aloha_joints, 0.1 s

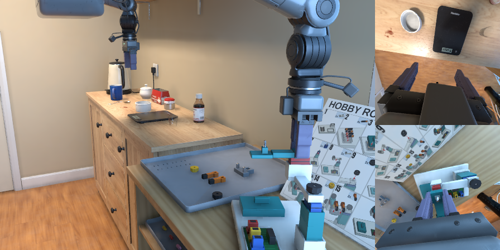R joints 52 78 -74 70 -69 -1 -72, 376 -648 198, -1 -2 -100, -45 -89 2, 27. L joints 5 91 -21 118 -75 -6 117, 319 473 282, 0 0 -100, 0 -100 0, 94. Torso joints 742. Base. Camera -132 -1178 441, 40 88 -26, 91 -42 0
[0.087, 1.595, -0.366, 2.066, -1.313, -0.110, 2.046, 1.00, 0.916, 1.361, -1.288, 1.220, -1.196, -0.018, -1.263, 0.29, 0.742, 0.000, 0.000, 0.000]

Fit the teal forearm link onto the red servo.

[0.087, 1.595, -0.366, 2.066, -1.313, -0.110, 2.046, 1.00, 0.913, 1.361, -1.287, 1.220, -1.193, -0.018, -1.263, 0.45, 0.742, 0.000, 0.000, 0.000]
